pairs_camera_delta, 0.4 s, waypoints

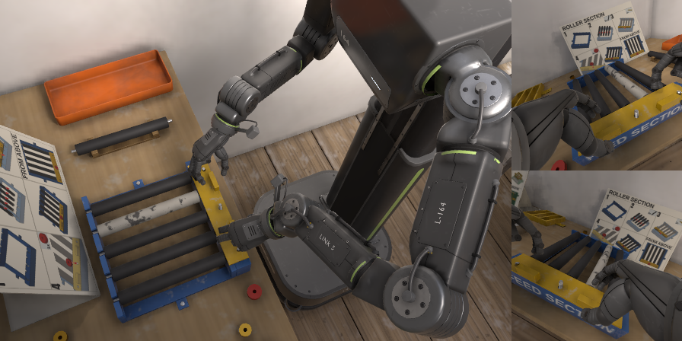R -101 12 1136, 9 77 64, -91 32 -25, 40, tips 13 13 104, 20 66 105, 5 66 105, -8 34 56, -18 33 50. L -41 126 1069, -21 13 97, 91 -33 25, 48, tips 13 -9 104, 20 -70 105, 6 -70 105, -8 -35 54, -18 -33 48. Base. Camera 1905, 7 -48 -88

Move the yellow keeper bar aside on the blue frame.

R: position x=+0 y=+10 z=+17 rotation rx=-0.1 ry=+0.0 rz=-0.1 grip=+1 thumb thumb_x=+0 thumb_y=+1 thumb_z=+0 index index_x=+0 index_y=+0 index_z=+0 middle middle_x=+0 middle_y=+0 middle_z=+0 ring ring_x=+0 ring_y=+0 ring_z=+0 little little_x=+1 little_y=+0 little_z=+0 | L: position x=-4 y=+7 z=+28 rotation rx=+1.7 ry=-0.7 rz=+0.4 grip=+1 thumb thumb_x=+0 thumb_y=+0 thumb_z=+0 index index_x=+0 index_y=+0 index_z=+0 middle middle_x=+0 middle_y=+0 middle_z=+0 ring ring_x=+0 ring_y=+1 ring_z=+1 little little_x=+1 little_y=+0 little_z=+1 | base forward=+0 left=+0 turn_left=+0.0
